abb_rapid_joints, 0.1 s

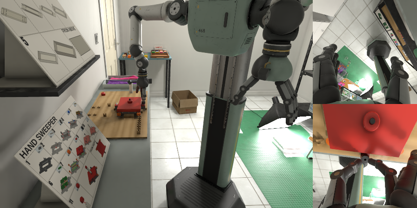R joints 20 93 -75 130 -41 -30 -124, 207 -403 890, 0 0 -100, -53 -85 0, 14, tips 0 -16 145, 23 103 129, 0 15 147, -23 98 133. L joints -31 133 20 119 -56 23 -125, 455 359 1158, 0 0 -100, 0 -100 0, 126, tips 0 76 145, 23 -74 147, 0 -74 147, -23 -74 147. Torso joints 885. Base. Camera 1032 502 1400, -66 -63 -41, -69 72 0
T_ROB_R: MoveAbsJ [20.0,92.7,-74.6,130.1,-41.4,-29.5,-123.9], vmax, fine, tool0;
T_ROB_R: g_MoveTo 13.7;
T_ROB_R: Set_thumb [0.0,-16.2,144.7];
T_ROB_R: Set_index [23.0,102.6,129.1];
T_ROB_R: Set_middle [0.0,15.2,146.5];
T_ROB_R: Set_ring [-23.0,98.4,132.9];
T_ROB_L: MoveAbsJ [-30.7,133.0,20.3,118.7,-56.3,22.9,-125.0], vmax, fine, tool0;
T_ROB_L: g_MoveTo 126.1;
T_ROB_L: Set_thumb [0.0,75.7,144.9];
T_ROB_L: Set_index [23.0,-74.1,146.5];
T_ROB_L: Set_middle [0.0,-74.1,146.5];
T_ROB_L: Set_ring [-23.0,-74.1,146.5];
Set_torso [884.6];
Set_base [0.0,0.0,0.0];

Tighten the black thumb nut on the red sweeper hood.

T_ROB_R: MoveAbsJ [19.1,92.6,-73.8,130.0,-41.4,-29.3,-149.9], vmax, fine, tool0;
T_ROB_R: g_MoveTo 13.4;
T_ROB_R: Set_thumb [0.0,-16.7,144.6];
T_ROB_R: Set_index [23.0,102.2,129.1];
T_ROB_R: Set_middle [0.0,15.3,146.5];
T_ROB_R: Set_ring [-23.0,102.0,129.2];
Set_base [0.0,-0.2,0.0];
